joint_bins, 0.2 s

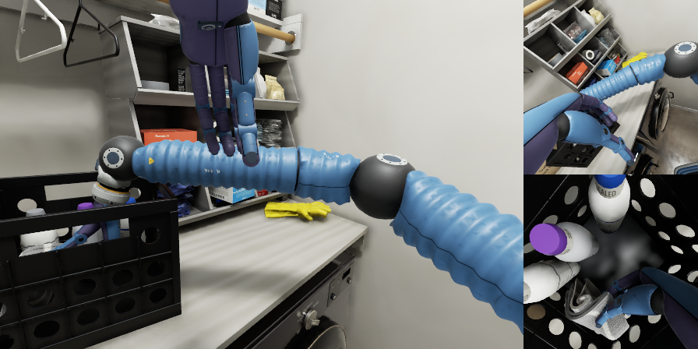R joints 104 -19 -88 71 -66 72 -31, 467 564 134, -42 76 -50, 25 -44 -87, 7, tips 11 24 144, 24 45 144, 1 46 144, -11 43 138. L joints 156 58 -90 135 120 -99 97, 299 199 393, -1 -16 -99, -96 -28 5, 58, tips 15 -5 144, 23 -77 142, 6 -78 142, -11 -78 137. Torso joints 460. Camera 26 175 432, 97 1 -24, 2 -100 5

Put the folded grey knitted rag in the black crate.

132 127 123 128 127 135 132 0 128 128 128 128 128 128 128 128 128 128 128 128 128 128 128 128 128 128 128 127 128 128 128 128 128 128 128 128 128 128 128 128 128
